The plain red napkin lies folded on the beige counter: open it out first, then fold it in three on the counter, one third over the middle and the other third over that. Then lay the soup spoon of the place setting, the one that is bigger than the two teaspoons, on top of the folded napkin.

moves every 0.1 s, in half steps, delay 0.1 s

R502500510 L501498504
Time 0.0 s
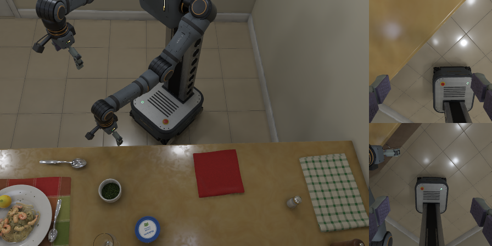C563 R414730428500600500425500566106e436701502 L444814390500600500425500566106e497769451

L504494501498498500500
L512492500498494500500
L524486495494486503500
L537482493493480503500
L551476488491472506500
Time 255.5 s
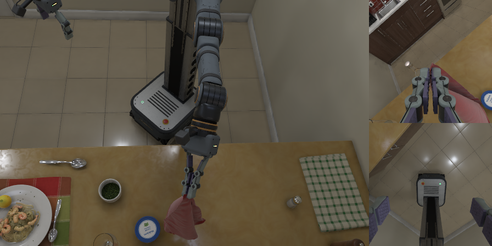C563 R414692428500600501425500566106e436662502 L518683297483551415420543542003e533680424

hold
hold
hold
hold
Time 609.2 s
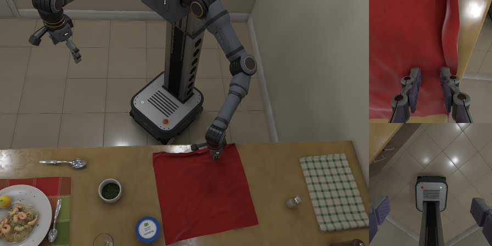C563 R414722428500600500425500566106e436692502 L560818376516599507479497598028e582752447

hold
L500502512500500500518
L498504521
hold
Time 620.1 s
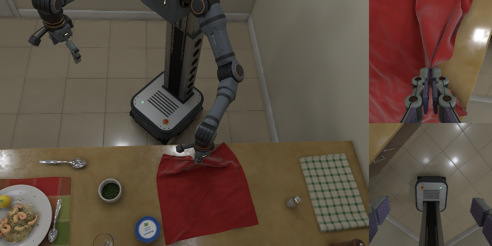C563 R414722428500600500425500566106e436692502 L539800361500600494479506598002e568755440

L508474470489500498500
L506480477
L506486487494500499500
hold
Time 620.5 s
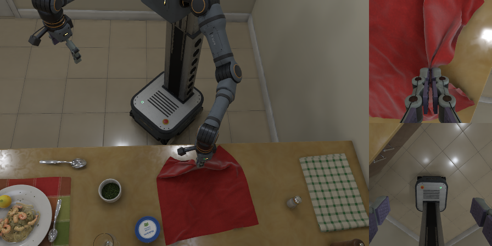C563 R414722428500600500425500566106e436692502 L540797355501599490479510597002e566753438

hold
hold
hold
L502500498498500498500
L502504491496500499500
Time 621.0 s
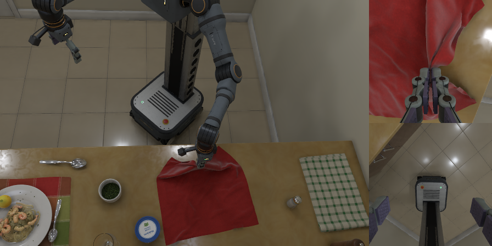C563 R414722428500600500425500566106e436692502 L540796355501599488479512597002e566753438

L504512481491500498500
L505518473489500498500
L508526466487500498500
L509532462483500497500
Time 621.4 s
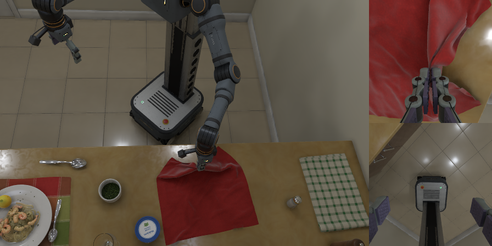C563 R414722428500600500425500566106e436692502 L541798352502599486479515597002e564754438

L511538461483500497500
L509542462483500497500
L509544464483500497500
L508546466483500497500
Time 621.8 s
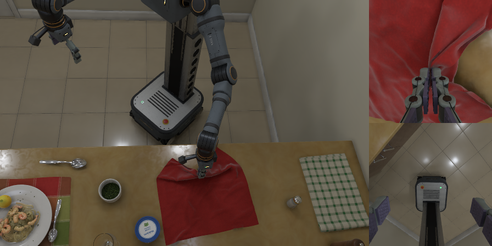C563 R414722428500600500425500566106e436692502 L542804346503598478479522595002e561755437

L507544472485500497500
L506540478487500498500
L503532485489500498500
L502524491492500500500
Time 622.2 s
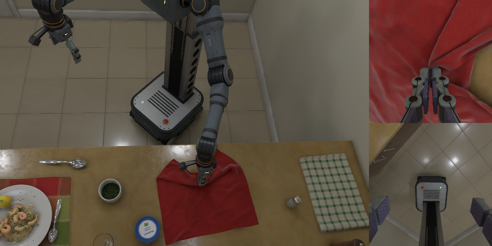C563 R414722428500600500425500566106e436692502 L543811340504596472480529594002e558757437

L501514496
hold
hold
L501498504
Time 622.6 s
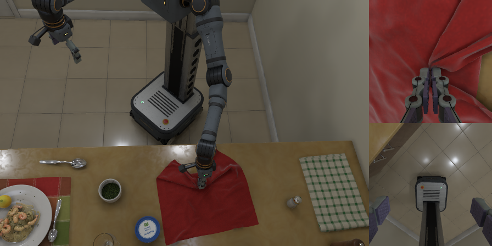C563 R414722428500600500425500566106e436692502 L544815339504595469480532593002e557758437

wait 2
L501496504498500500530
L500494502
L502492498
L504494487
